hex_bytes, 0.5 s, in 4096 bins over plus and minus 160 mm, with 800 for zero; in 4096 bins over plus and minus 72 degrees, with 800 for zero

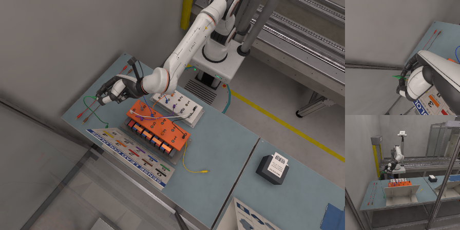R -263 704 322, -84 23 -49, -28 59 75, 0, tips 25 51 155, 26 78 157, 9 64 89, -14 61 80, -31 60 72. Base. Camera 1113, 5 94 35, 100 -5 0

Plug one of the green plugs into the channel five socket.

9FA9B47707C184881AFFF8017CE8197F28288228017F281E8037F081F8047F2819800800800
